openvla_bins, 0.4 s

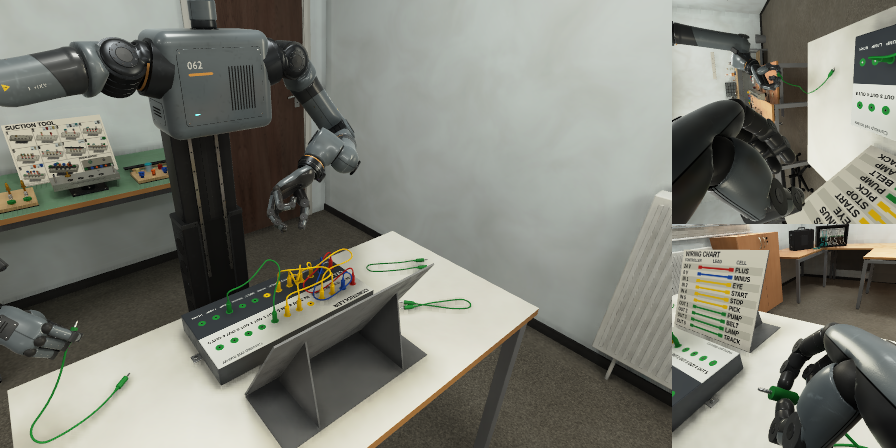R -523 227 804, 41 45 79, 80 23 -55, 0, tips 17 34 107, 25 57 108, 6 45 65, -13 42 58. L -102 2 932, 16 93 -32, 97 -10 22, 25, tips 17 -26 124, 25 -68 125, 6 -67 124, -13 -41 67. Base. Camera 763, 2 -89 -46

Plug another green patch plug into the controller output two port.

137 101 106 141 136 113 0 128 128 128 128 128 128 128 128 128 128 128 128 128 128 128 128 128 128 66 128 128 128 128 128 128 128 128 128 128 128 128 128 128 128
